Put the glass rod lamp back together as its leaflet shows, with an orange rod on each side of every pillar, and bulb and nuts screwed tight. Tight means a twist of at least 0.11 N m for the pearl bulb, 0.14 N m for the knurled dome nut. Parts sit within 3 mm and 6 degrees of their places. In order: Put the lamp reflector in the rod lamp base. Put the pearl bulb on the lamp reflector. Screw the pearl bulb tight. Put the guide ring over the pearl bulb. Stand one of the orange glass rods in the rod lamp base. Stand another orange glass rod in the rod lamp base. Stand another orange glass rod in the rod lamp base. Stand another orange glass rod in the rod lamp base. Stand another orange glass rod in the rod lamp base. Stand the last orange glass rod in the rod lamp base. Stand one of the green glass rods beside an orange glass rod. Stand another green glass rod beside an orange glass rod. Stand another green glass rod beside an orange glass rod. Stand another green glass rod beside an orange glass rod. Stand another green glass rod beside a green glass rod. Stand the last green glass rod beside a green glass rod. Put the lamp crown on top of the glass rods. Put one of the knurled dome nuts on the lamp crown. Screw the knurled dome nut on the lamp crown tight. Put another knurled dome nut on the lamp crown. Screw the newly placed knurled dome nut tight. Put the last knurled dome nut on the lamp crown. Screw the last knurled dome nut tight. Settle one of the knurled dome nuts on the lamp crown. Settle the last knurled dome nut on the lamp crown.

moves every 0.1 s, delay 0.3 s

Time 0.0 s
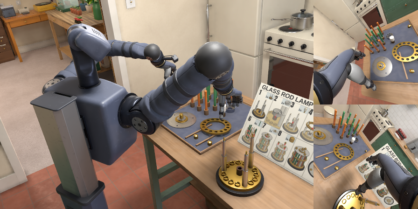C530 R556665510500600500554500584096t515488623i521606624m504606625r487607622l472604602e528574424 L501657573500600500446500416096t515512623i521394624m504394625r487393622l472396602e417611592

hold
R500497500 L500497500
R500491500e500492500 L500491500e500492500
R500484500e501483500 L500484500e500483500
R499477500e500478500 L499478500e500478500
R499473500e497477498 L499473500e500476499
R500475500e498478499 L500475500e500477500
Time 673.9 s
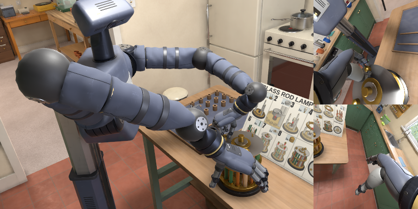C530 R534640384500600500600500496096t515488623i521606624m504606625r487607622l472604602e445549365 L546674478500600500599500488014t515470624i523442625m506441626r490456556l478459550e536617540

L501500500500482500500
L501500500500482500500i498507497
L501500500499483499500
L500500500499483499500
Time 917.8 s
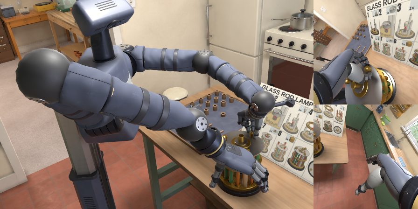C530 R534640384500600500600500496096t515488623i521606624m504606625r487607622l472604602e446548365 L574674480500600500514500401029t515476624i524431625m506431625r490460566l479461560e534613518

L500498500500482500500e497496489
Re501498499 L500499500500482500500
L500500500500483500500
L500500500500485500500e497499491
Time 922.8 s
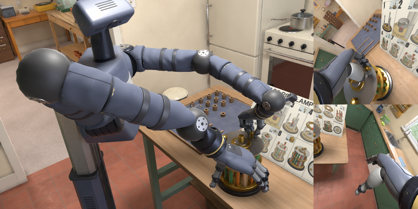C530 R534641384500600500600500496096t515488623i521606624m504606625r487607622l472604602e445549365 L574675480500600500533500406012t515469624i524443625m507441625r490458556l478458551e534611515

L499498500500504500500e501502504
Re501499500
Le500501502
Re504494499
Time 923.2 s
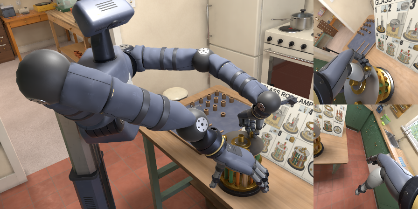C530 R534640384500600500600500496096t515488623i521606624m504606625r487607622l472604602e445549365 L574675480500600500522500403012t515469624i525443625m507441625r490457556l478458551e534610516

hold
hold
hold
L499498501500502500500
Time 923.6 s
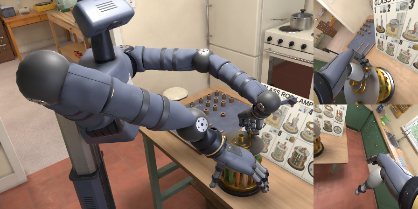C530 R535640384500600500600500496096t515488623i521606624m504606625r487607622l472604602e445548365 L574675479499600500522501402012t515469624i525443625m507441625r490457556l478458551e534610516

L499498501500504500500
L499498501499506499500
L499498500499508500500e502500507
Re500500500 L499498500500510500500
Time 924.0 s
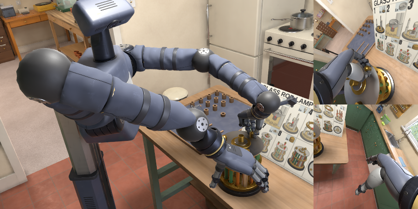C530 R534641384500600500600500496096t515488623i521606624m504606625r487607622l472604602e445549365 L574675479499600501519501402012t515469624i525443625m507441625r490457556l478458551e534610517

L499498500500511500500e502504508
Re501498499 L499498500500511500500
L500498500500511500500e502500509
Re502497499 L500498501500510500500
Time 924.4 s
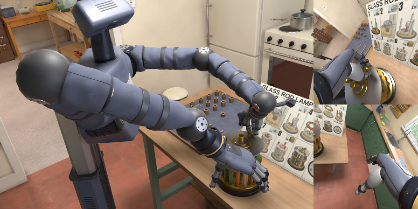C530 R535640384500600500600500496096t515488623i521606624m504606625r487607622l472604602e445549365 L574675479500600500505500400012t515469624i525443625m507440625r490457556l478458551e535610520

L499497501499508500500t502476491i497509497m499512494e501497507
Re503496499 L500498501499506500500
L499498501500504499500
L499497500500502499500
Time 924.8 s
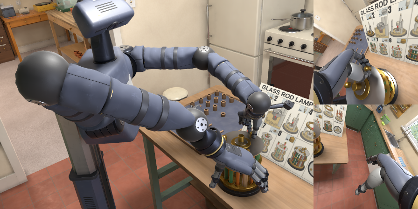C530 R534640384500600500600500496096t515488623i521606624m504606625r487607622l472604602e445550365 L574674479499600501492500400012t515469624i525443625m507440625r490457556l478458551e535610522

hold
hold
L499497500500502500500
L500497500500504500500
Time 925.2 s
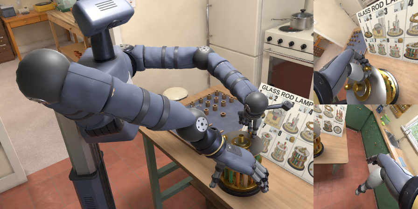C530 R534640384500600500600500496096t515488623i521606624m504606625r487607622l472604602e445549365 L574675479500600500487500401012t515469624i524443625m507441625r490457556l478458551e536610523

L500497501500505500500
L499497501499507500500
L499498501499510500500
L499498501500511500500
L499498501500511500500
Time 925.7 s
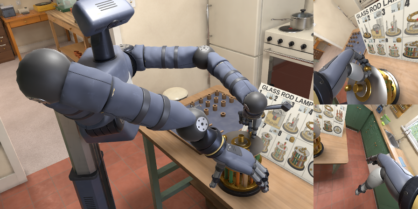C530 R534640384500600500600500496096t515488623i521606624m504606625r487607622l472604602e445549365 L574675479500600500480500402012t515469624i524443625m507441625r490457556l478458551e536609525

L500498501500511500500
L500498501500510500500
L499498501500508500500
L499498501499506500500
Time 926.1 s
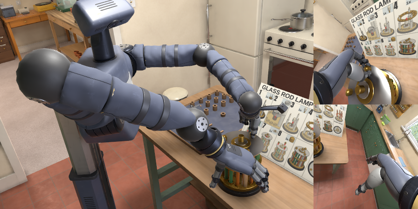C530 R534641384500600500600500496096t515488623i521606624m504606625r487607622l472604602e445549365 L574675479500600500465500406012t515469624i524443625m507441625r490457556l478458551e536608528

L499498501499504500500
hold
hold
hold
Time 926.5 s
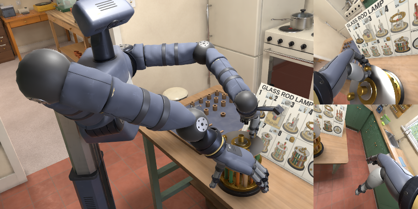C530 R534641384500600500600500496096t515488623i521606624m504606625r487607622l472604602e445549365 L574675479500600500454500411012t515469624i524443625m507441625r490457556l478458551e536607530

L500498501500502500500
L500498501500504500500
L500498501500506500500
L499498502500508500500
L499498502500510500500
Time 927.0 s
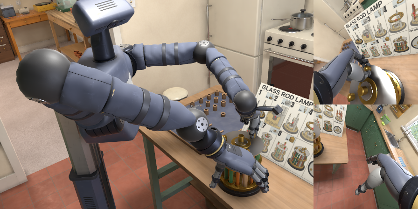C530 R534641384500600500600500496096t515488623i521606624m504606625r487607622l472604602e445549365 L574675479500600500453500412012t515469624i524443625m507441625r490457556l478458551e536606530

L499498502500511500500
L499497502500510500500
L499497501500509500500
L499497501499507500500t500475490m499511495
